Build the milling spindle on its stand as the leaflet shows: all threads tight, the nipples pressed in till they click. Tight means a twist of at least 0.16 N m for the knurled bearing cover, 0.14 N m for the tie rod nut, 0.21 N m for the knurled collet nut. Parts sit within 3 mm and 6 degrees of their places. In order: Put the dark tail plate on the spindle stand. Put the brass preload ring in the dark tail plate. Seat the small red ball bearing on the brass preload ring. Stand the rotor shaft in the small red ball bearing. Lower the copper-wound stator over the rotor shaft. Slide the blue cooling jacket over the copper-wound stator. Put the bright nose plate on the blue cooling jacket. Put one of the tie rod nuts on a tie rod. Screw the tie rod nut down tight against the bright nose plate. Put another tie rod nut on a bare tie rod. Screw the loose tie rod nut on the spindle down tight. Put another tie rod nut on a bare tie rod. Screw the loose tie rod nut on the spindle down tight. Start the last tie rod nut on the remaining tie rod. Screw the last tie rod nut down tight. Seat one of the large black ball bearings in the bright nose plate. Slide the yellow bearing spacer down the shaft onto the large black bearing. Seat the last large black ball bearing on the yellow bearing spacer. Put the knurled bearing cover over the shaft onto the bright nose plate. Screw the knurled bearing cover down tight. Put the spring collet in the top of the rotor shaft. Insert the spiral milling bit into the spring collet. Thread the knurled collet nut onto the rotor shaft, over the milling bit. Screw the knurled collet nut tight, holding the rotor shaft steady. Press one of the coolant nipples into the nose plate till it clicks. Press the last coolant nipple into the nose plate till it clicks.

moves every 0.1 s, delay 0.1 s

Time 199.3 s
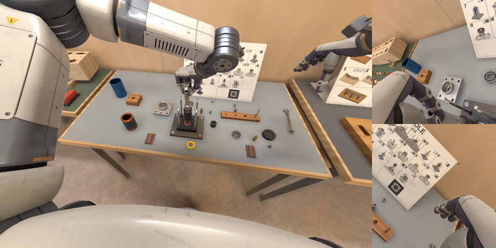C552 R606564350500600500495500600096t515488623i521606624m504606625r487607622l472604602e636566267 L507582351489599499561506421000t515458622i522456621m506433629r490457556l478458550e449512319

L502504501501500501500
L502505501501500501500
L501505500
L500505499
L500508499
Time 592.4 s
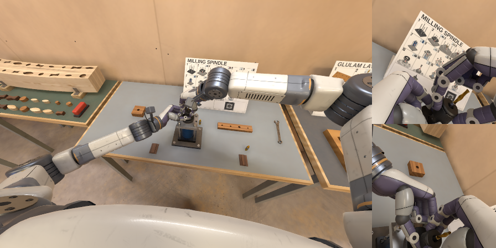C552 R506609351499600500433499574020t515530623i523565625m506567626r490543556l478542551e601550304 L506616353596529507507499400006t516470624i517443625m507455562r490457556l478458551e393602280

R504500500500512499500
Rt506527489m499476489 Li505528485
hold
hold
R505501499499507499500 L500500504
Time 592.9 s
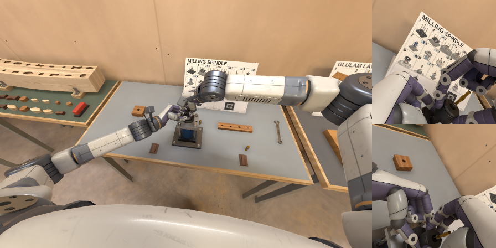C552 R507609351499600501445499584020t516530623i523565625m504566626r490543556l478542551e600550305 L505616353596529507507499400007t516471625i517444625m507455562r490457556l478458551e393602280

R504501499499513499500 L501500504
R504501499499515499500
R504500498500514499500e494497503 L502500504
R505500498500510499500e496497502
Re498498501
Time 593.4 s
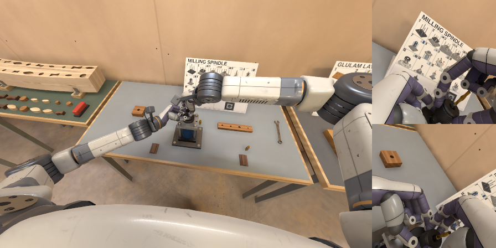C552 R507609351499600501460499592020t515531623i523565625m504566626r490543556l478542551e598550306 L505616353596529507507499400007t515471625i517444625m507455562r490457556l478458551e393602281

Rt503526489i498480493m502478488
L499500503
R503501498t501520493i497485495m500482492 Lt504471489i503520490
R501501498t500507498i498495499m497492497 L499500503t501490498i501507498
R500501499t499499500i499501500m496500500 L499500502t499501500i499499500
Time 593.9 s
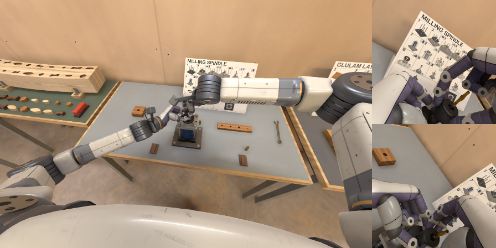C552 R507609352499600501464499593020t519531623i525566625m507566626r490543556l478542551e597550307 L506616353596529507508499400006t516471625i517445624m507455562r490457556l478458551e393603280

Rt500497500i499503500m499503500 L500499501t499503500i499497500
R501501500t501496500i499505500m499504500 Lt499504499i499495500
Rt499491500i499508499m501508499r500498504l501498502 L500500499t500508499i499485500m500501505r500502503l500501504
R499500501t498492501i500508500m502506500r500499503l500499503 Lt500507499m500501504r500501503l500501503
Ri500503500m502503500r500498507l501498506 L500500498t500502500i499491501m500501508r500502506l501502506
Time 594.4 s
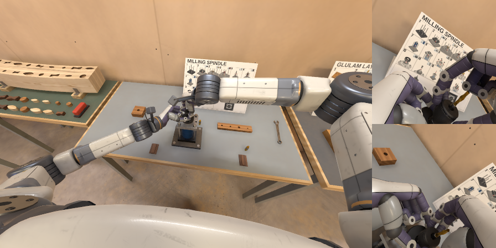C552 R507609351500600500464500593031t518525623i523573625m504571626r490543557l478541552e596550307 L505616354595529508508500400016t515478624i516437625m507455564r490457557l478459552e393603280

Ri500498501r500500504 Lm500501507l500500503
R499500501t499500500i500497500r500500504l500500503 L500500498t500498500m500500506r500500504l500500503
Rt499500500r500500502l500500502 L499500498t500498500r500500502l500500502
R499497501r500500502 L496499498r500500502
R499493500 L493498498m500500501
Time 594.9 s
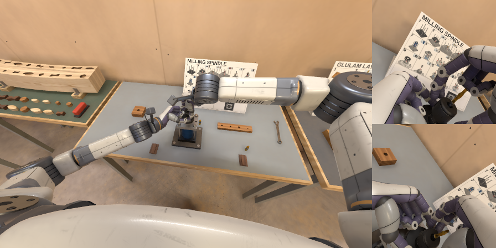C552 R506609352500600500464500593039t515520624i523574625m506574626r490541564l478540558e596550307 L505616353595529508508500400022t516479624i515428626m507457573r490459564l478460558e393603279

R499487501r500499501l501500501 L487496498r500500501l501500501
R500482500r500499501 L481494497r500501501
R500474500e500485499 L472491497
R500470500r500500501e501480498 L467490498
R500473500 L470491498
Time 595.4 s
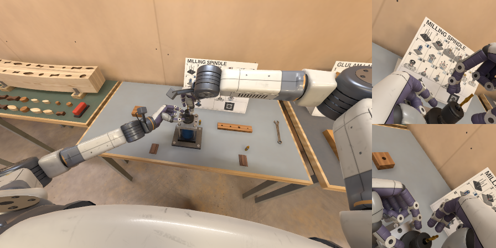C552 R506601352500600500464500593039t515520624i523574625m506574626r490540566l479539560e596546307 L497614352595529508509500400021t516479624i515428626m507457574r490460566l479460559e386597276

R500480500 L478493498
R500489501 L488496499
hold
hold
hold
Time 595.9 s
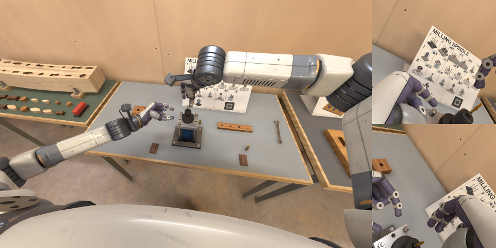C552 R506592352500600500464500593039t515520624i523574625m506574626r490540566l479539560e596540306 L487610351595529508508500400021t516479624i515428626m507457574r490460566l479460559e379589272

hold
Rt500497501i500505501m500495498
Rt500487502i498515502m499482487
Rt500477500i496525500m500471467
Rt500474498i493522498m500477458
Rt500481497i494516496m501489466
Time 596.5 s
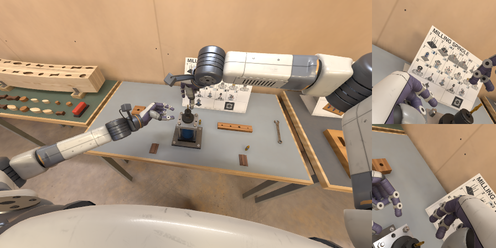C552 R506592352500600500464500593050t515507626i522590627m505554610r490540566l479539560e596540306 L487610351595529508508500400021t516479624i515428626m507457574r490460566l479460559e379589272

Rt500490498m501497485
Rm501499494
Rm500500497
hold
hold
hold
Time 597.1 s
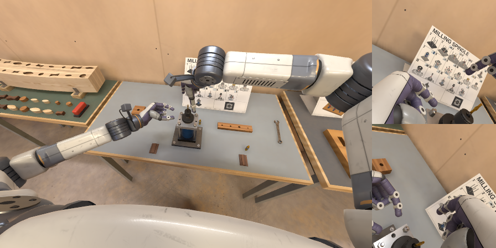C552 R506592352500600500464500593071t515488623i516606623m506543575r490540566l479539560e596540306 L487610351595529508508500400021t516479624i515428626m507457574r490460566l479460559e379589272

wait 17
R503499503499499501500t500505501i499490502 L497494500500501503500
R507499508499497502500t500511501i499481502 L493488500500502506500
R512503513499496502500t500515501 L488482502500504508500
R514508515499495503500t500513500i500487500 L486479502500505509500
R514511517499495503500t500512500i500488500 L483478503500505511500e488450507
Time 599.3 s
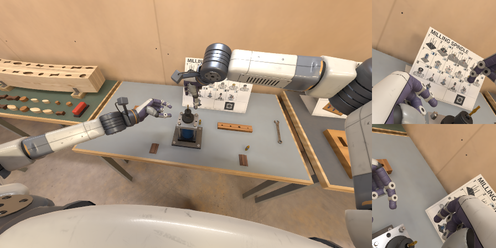C552 R509593356498600499460500592049t515501624i515588625m506543575r490540566l479539560e598542305 L484605351593537504504500400021t516479624i515428626m507457574r490460566l479460559e376579275

R514515516499495503500t500513500i500488500 L481481504499505511500e491458502
R513517515499495503500t500513500i500488500 L479483505500504510500e493465498
R513520515499494503500t500511500i500489500 L478483506500504510500e494473495
R514524517498493503500t500509500i500495500 L474485508501506513500e495478494
R516529519498493504500t500509500i500495500 L470486510501507514500e496485493
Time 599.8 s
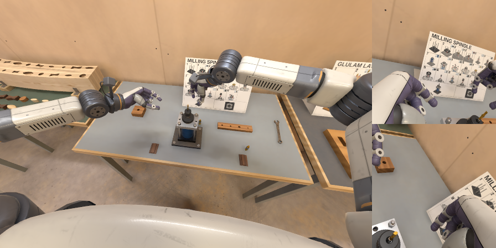C552 R516601364493600496451500587022t515519624i515570626m506543574r490540566l479539560e603549303 L472596353584554498497500400021t516479624i515428626m507457574r490460566l479460559e371559276

R516532519498492504500t501505499i501491498m500501499r500500499l500500499 L466489512501508515500
R516535518498492504500t500502500i500497500m500501500r500499500l500499500 L463494513501508516500
R514537517498492504500t501507498i501493498m500500499r500500499l500500499 L463497514502508516500
R513540516497491504500t501516496i502486496m500500497r500500497l500500498 L462499515503508516500
R510539513497491504500t500501500i500499500m500500501r500501500l500501500e489527501 L463501515504508516500
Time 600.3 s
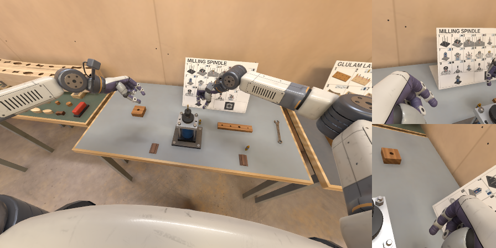C552 R524619373487599490439500579008t516529623i516562624m506543573r490540565l479539559e604561302 L453593359565575489483500401021t516479624i515428626m507457574r490460566l479460559e370554273

R509541511497492503500t499495502i499508502r500500501l500500501e486525502 L461503515504508516500
R505540507498492503500i498511503m500500502r500500502 L460504515503507514500
R502537504498492503500 L458505515503505512500
R500529501498494502500 L455505516502503508500
R499520500499496502500t500499500 L453505516501502504500
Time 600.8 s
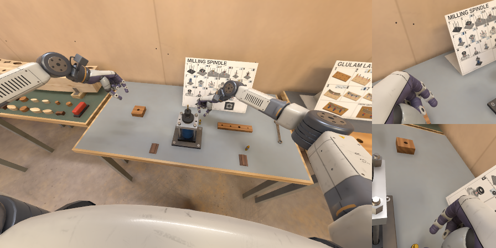C552 R526640377483597482428500569012t515528624i515566626m506544575r490540566l478539559e596576302 L431595367543590487472500404021t516479624i515428626m507457574r490460566l479460559e370553274

R500511500 L453505515501501502500
L457504514
L466503511
L477502507
L489501504
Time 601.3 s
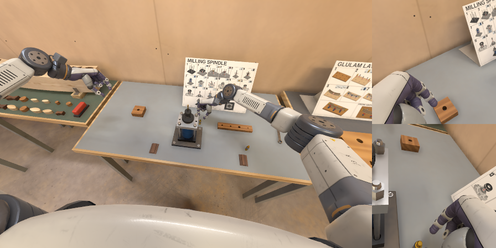C552 R526644377482597481426500567013t515527624i515566626m506544575r490540566l478539559e593580302 L409598374541590488471500404021t516479624i515428626m507457574r490460566l479460559e371554276

hold
L500500500
hold
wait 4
R500500499
hold
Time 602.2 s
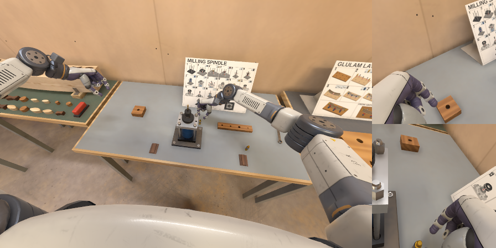C552 R526643377482597481426500567013t515527624i515566626m506544575r490540566l478539559e593580302 L407598375540591488471500404021t516479624i515428626m507457574r490460566l479460559e371555277

hold
R500500500
R500501500
R499505499
R498511498
R497516497
R497517497
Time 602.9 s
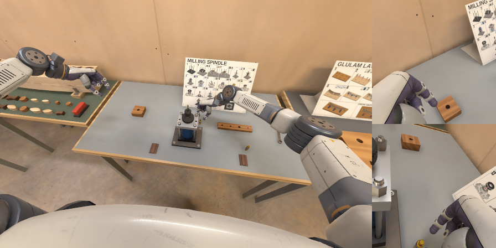C552 R526646377482597481426500567013t515527624i515566626m506544575r490540566l478539559e593581302 L407598375540591488471500404021t516479624i515428626m507457574r490460566l479460559e371555277

R497515497
R498512498
R499507499
R499504499
hold
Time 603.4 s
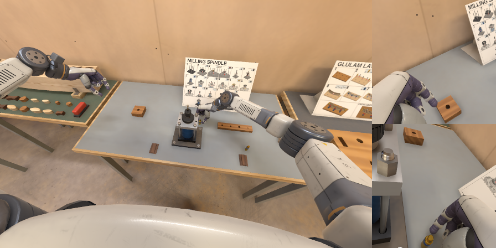C552 R525653375482597481426500567013t515527624i515566626m506544575r490540566l478539559e591585301 L407598375540591488471500404021t516479624i515428626m507457574r490460566l479460559e371555277

hold
hold
Rt500505500i500494500
hold
Rt500505500i501494500
Rt500505500i501494500
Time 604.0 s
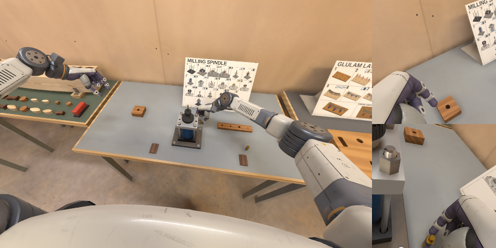C552 R525653375482597481426500567007t515530624i515562626m506544574r490540566l478539559e591585301 L407598375540591488471500404021t516479624i515428626m507457574r490460566l479460559e371555277

Rt500504500i501494500
Rt500501499i500498499
Rt501507498i501492497m500500499r500500499l501500499
Rt501514495i502487494m500500497r500500497l501500497
Rt502518494i503483493
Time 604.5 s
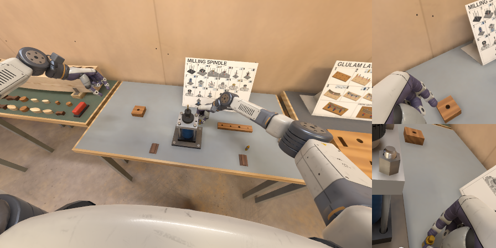C552 R525653375482597481426500567003t515532624i516558626m506544574r490540566l478539559e591585301 L407598375540591488471500404021t516479624i515428626m507457574r490460566l479460559e371555277

Ri503484494m500500497r500500497l501500497
Rm500500497r500500497l501501497
Rm500500497
Rm500500497r500500497l500500498
Rm500500497l500500498
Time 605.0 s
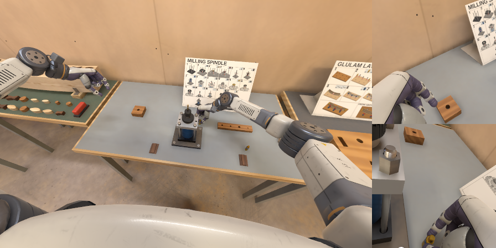C552 R525653375482597481426500567001t515534624i517557625m506544569r490540561l479540554e591585301 L407598375540591488471500404021t516479624i515428626m507457574r490460566l479460559e371555277

Rm500500497r500501497l500500498
hold
Rm500500497l500501499
Rr500501499l500501499
R500498500
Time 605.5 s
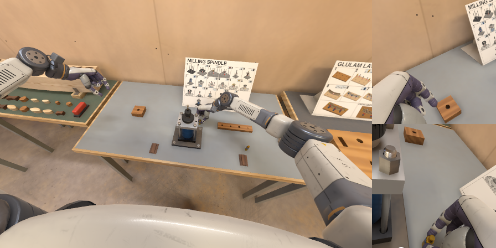C552 R525653375482597481426500567001t515534624i517557625m506544565r490541557l479540552e591585301 L407598375540591488471500404021t516479624i515428626m507457574r490460566l479460559e371555277

R500495500m500501498r499501499l500501499
R501489500
R501481500e508486503
R500476500
R500477501
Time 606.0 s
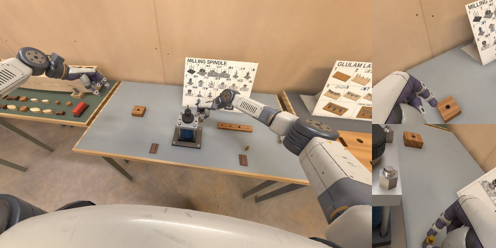C552 R525647375482597481426500567002t515534624i517557625m506545562r490542556l478542551e593582302 L407598375540591488471500404021t516479624i515428626m507457574r490460566l479460559e371555277

R500484500
R500492500
hold
hold
R500496500500503500500
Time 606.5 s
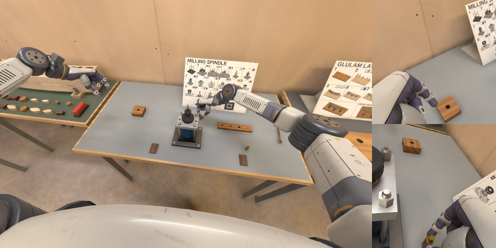C552 R525642375482597481426500567002t515534624i517557625m506545562r490542556l478542551e595579302 L407598375540591488471500404021t516479624i515428626m507457574r490460566l479460559e371555277

R500490499500506500500
R500482498500511500500
R499477496499515500500
R499473494500517500500
R498472492500518500500
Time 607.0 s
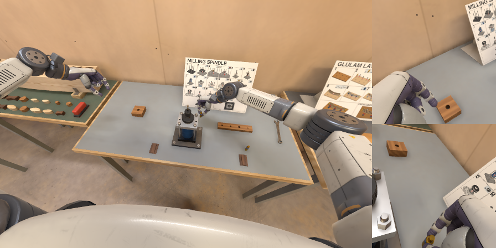C552 R524634374479597484439500579002t515534624i517557625m506545562r490542556l478542551e600573301 L407598375540591488471500404021t516479624i515428626m507457574r490460566l479460559e371555277

R497473490500519500500e514472498
R496473488499519500500e511474498
R495474486499519500500e510479497
R494475484499519500500e507484498 Le500497499
R494476484500520500500
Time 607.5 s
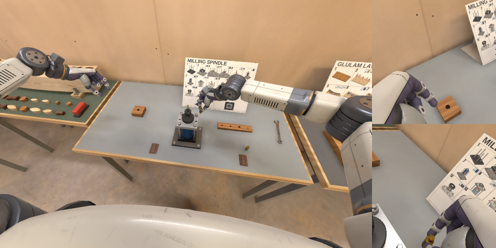C552 R523620368476597492469500595002t515534624i517557625m506545562r490542556l478542551e608560300 L407598375540591488471500404021t516479624i515428626m507457574r490460566l479460559e371554277

R494476483500520500500
R493479480499519500500
R493481479499519500500
R492485478500519500500
R491490477500519500500
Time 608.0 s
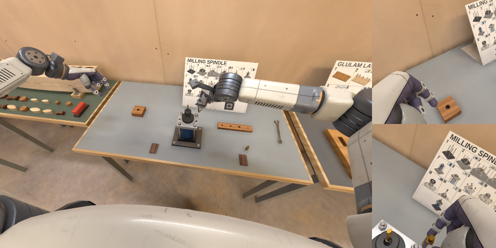C552 R519608359474597501504500600002t515534624i517557625m506545562r490542556l478542551e608556300 L407597375540591488471500404021t516479624i515428626m507457574r490460566l479460559e371553277

R493499480500516500500e487497508
R494508485499512500500e488502507
R497514491499508500500e493506504
R498517496499504500500
R500514499
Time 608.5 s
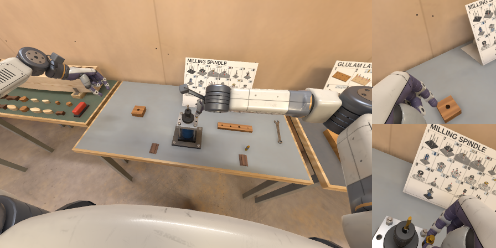C552 R517610351475596507527500596002t515534624i517557625m506545562r490542556l478542551e604556303 L407598375540591488471500404021t516479624i515428626m507457574r490460566l479460559e371554277

R500509500
Rt503517494r500501499
hold
hold
R500502500
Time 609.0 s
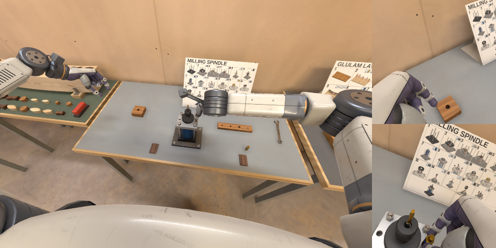C552 R517614351475597507527500596002t516534624i517557625m506545562r490543556l478542551e603559303 L407598375540591488471500404021t516479624i515428626m507457574r490460566l479460559e371554277

R500504499
R500505499
R500505500501500500500
R500506500
R500507500
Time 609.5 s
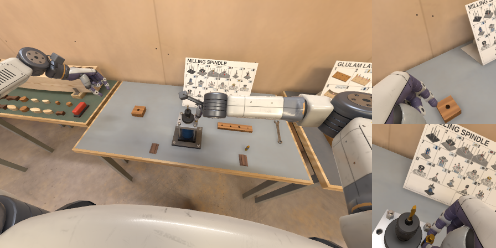C552 R517616351475596508527499596002t517534624i517557625m506545562r490543556l478542551e603560303 L407598375540591488471500404021t516479624i515428626m507457574r490460566l479460559e371554277

R500507500
R500506500
R500506499
R500507500
R500507500
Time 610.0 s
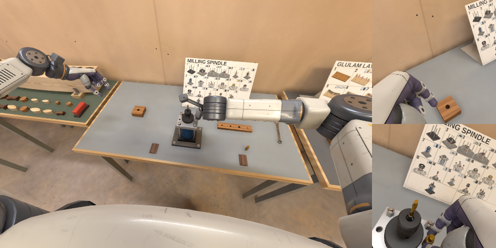C552 R517618351475596508527499596001t517534624i517557625m506545562r490543556l478542551e603562303 L407598375540591488471500404021t516479624i515428626m507457574r490460566l479460559e371554277

hold
Rt501516495
hold
R500506500
R500504500
R500502500
R500500500
R500498500
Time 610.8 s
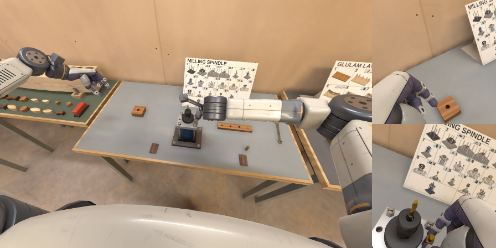C552 R517618351475596508527499596002t517534624i517557625m506545562r490543556l478542551e603562303 L407598375540591488471500404021t516479624i515428626m507457574r490460566l479460559e371554277

R500498500
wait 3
R500499500t500512496i501487495
R500500500t500504499i500496499
Rt500499500i500501500
Rt501497500i501503500
Rt500495500i500505500 L500500500
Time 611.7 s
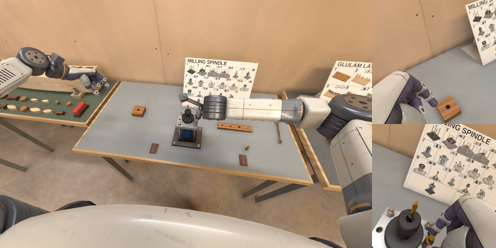C552 R517618351475596508527499596004t516533624i516559626m506545562r490543556l478542551e603562303 L407598375540591488471500404021t516479624i515428626m507457574r490460566l479460559e371554277

Rt499494500i499508500m500499505r500499504l500499504
Rt499497500i499506500m500499504l500499503
Ri499502500m500499507r500498507l501498506
R500496500m500500503r500500504l501499503
R500491500m500500502r500500503l500500503
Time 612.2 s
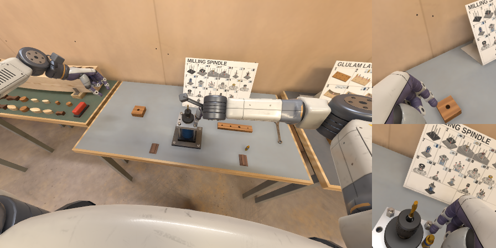C552 R517618351475596508527499596012t515527624i515566626m506543568r490541562l478540556e603562303 L407598375540591488471500404021t516479624i515428626m507457574r490460566l479460559e371554277

R500482500m500500502r500500502l500500502e501488501
R500476500r500500502e502483501
R500474500m500500502r500500502
R500479500m500500502l501500501
R500488500m500500502r500499501
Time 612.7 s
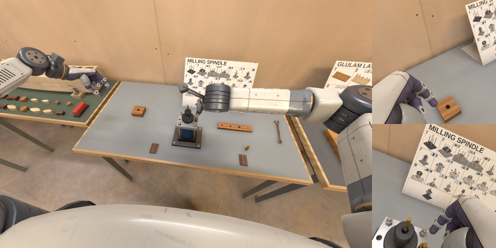C552 R517607351475596508527499596012t515528624i515566626m506543571r490541565l478540558e603556303 L407598375540591488471500404021t516479624i515428626m507457574r490460566l479460559e371554277

Rm500500502r500499501
Rm500500502
hold
R501500499t500499500i500501500
R506498498499498498500
R513498496499495496500
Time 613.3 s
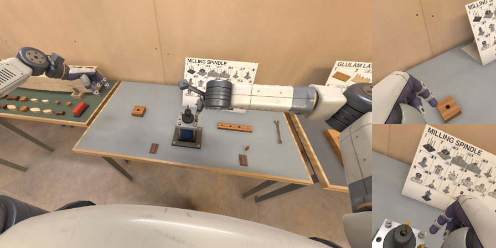C552 R517605350475597507527499596012t515527624i515566626m507543574r490540566l479540559e604555303 L407598375540591488471500404021t516479624i515428626m507457574r490460566l479460559e371554277

R523500492499491494500
R533506487498488492500e527493481
R539513485498486490500e532495476
R542518484499485489500e532498473
R542522484499485489500e532499471
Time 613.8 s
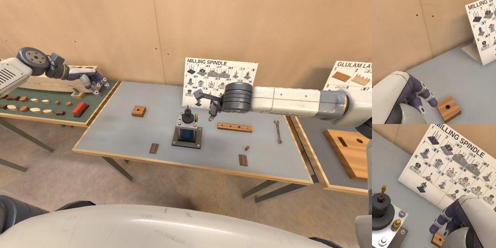C552 R533609345488599502507499600013t515527624i515567626m507543574r490540566l479540559e615552295 L407598375540591488471500404021t516479624i515428626m507457574r490460566l479460559e371553277

R541523485500485489500
R541526485501484489500
R540527484501484489500
R539528485502485489500
R539529486502485489500e521504468
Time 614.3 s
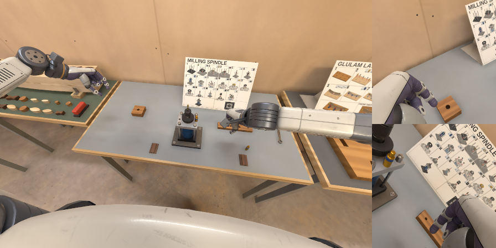C552 R555621337508600502479499598013t515527624i515567626m507543574r490540566l479540559e630553279 L407597375540591488471500404021t516479624i515428626m507457574r490460566l479460559e371553277

R538530486503485489500e518503469
R537531487504485489500
R534532488504486490500
R531531491504487491500
R523525494503490494500
